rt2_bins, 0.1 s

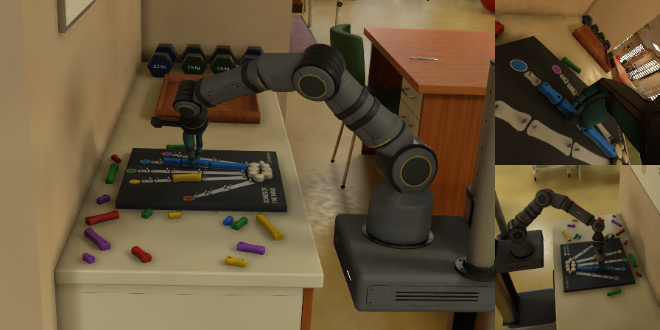R 493 -269 31, -1 -5 -100, -16 -99 5, 10, tips 12 27 105, 17 49 105, 3 50 105. Base. Camera 466 1422 658, -6 -93 -35, -100 5 4

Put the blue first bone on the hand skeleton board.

0 128 128 128 128 128 128 255 128 128 128 128 128 128 128 128 128 128 128 128
